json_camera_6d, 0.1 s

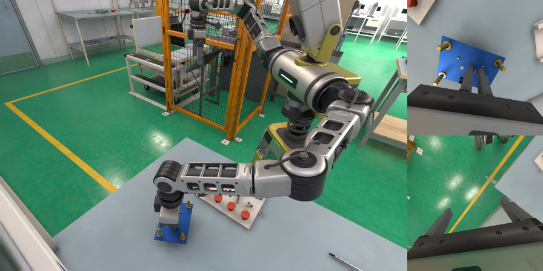R -30 -357 928, -6 79 61, 21 61 -76, 110. L -91 261 612, -5 79 62, -1 62 -79, 12. Base. Camera 647, 6 -79 -61
{"right": {"position": [-0.030, -0.357, 0.928], "rotation": [0.976, -0.086, 0.200, 0.211, 0.609, -0.765], "gripper": 0.110}, "left": {"position": [-0.091, 0.261, 0.612], "rotation": [0.999, 0.045, 0.025, -0.008, 0.616, -0.788], "gripper": 0.012}, "base": [0.000, 0.000, 0.000]}

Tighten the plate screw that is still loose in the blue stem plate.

{"right": {"position": [-0.030, -0.357, 0.929], "rotation": [0.976, -0.086, 0.200, 0.211, 0.608, -0.765], "gripper": 0.110}, "left": {"position": [-0.091, 0.261, 0.612], "rotation": [0.999, 0.044, 0.029, -0.004, 0.615, -0.789], "gripper": 0.022}, "base": [0.000, 0.000, 0.000]}
